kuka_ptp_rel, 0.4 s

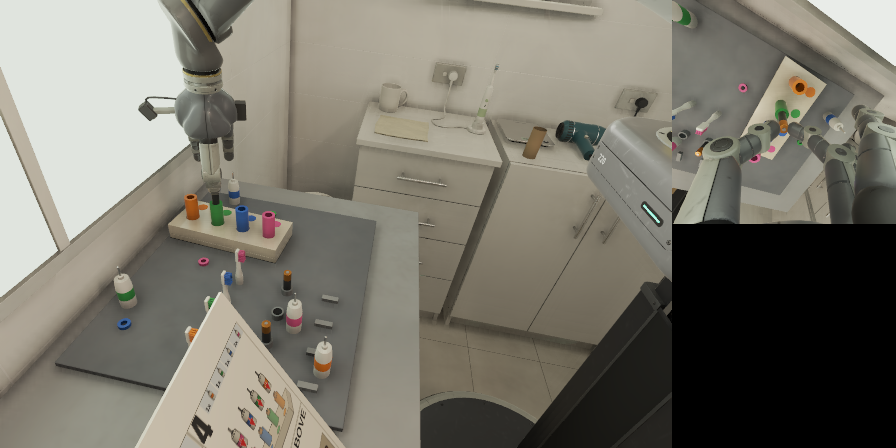R joints -7 66 -32 69 17 61 20, 741 -145 148, 3 -6 -100, 42 -90 7, 9, tips 0 -17 175, 30 97 176, 0 15 178, -30 96 176. Torso joints 906. Base. Camera 429 451 523, 9 -81 -58, -98 -18 10

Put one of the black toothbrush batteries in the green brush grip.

PTP_REL {A1 0.07, A2 0.25, A3 0.08, A4 -0.14, A5 0.10, A6 -0.15, A7 0.06}
GRIP(0.0)
